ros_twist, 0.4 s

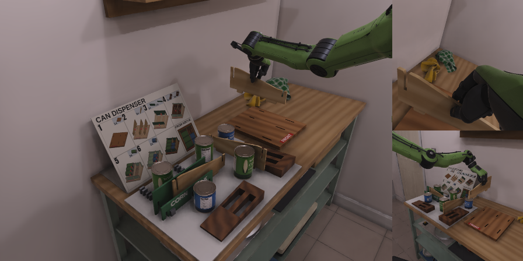R 455 -712 1084, 17 -14 -98, -41 -91 5, 1, tips 15 39 124, 24 54 126, 5 54 125, -10 35 63. Base. Camera 302 475 1541, 29 -81 -52, -95 -32 -2

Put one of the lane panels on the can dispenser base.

twist: {linear: {x: -0.001, y: -0.001, z: -0.088}, angular: {x: 0.00, y: 0.00, z: 0.00}}
gripper: {position: 0.000}
thumb: {thumb_x: 0.000, thumb_y: 0.000, thumb_z: 0.000}
index: {index_x: 0.000, index_y: 0.000, index_z: 0.000}
middle: {middle_x: 0.000, middle_y: 0.000, middle_z: 0.000}
ring: {ring_x: 0.000, ring_y: 0.000, ring_z: 0.000}
cmd_vel: {linear: {x: 0.000, y: 0.000}, angular: {z: 0.000}}
